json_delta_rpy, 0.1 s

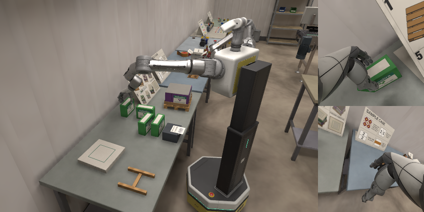R 542 -352 194, 0 0 -100, 100 0 0, 95, tips 9 -6 134, 24 103 137, 7 108 135, -11 108 132. L 682 468 114, 0 1 -100, -88 -47 0, 68, tips 12 -9 134, 25 -93 136, 7 -93 135, -11 -94 131. Base. Camera -652 1268 986, 65 -56 -51, -65 -76 0

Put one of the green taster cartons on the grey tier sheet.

{"right": {"grip": 0.93}, "left": {"position": {"x": 0.1, "y": -0.7, "z": -6.9}}}
